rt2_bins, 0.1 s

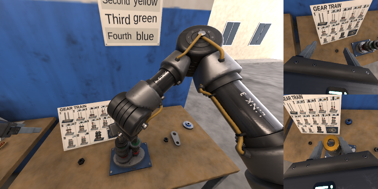R 484 25 1078, 67 24 -71, 34 -94 0, 53. L 514 411 1116, 59 -27 -76, -41 -91 0, 88. Base. Head -11 30. Camera 138 -17 1448, 85 -17 -50, -20 -98 0

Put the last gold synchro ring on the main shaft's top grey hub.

0 127 128 128 128 128 128 173 128 128 128 128 128 128 50 128 128 128 128 128
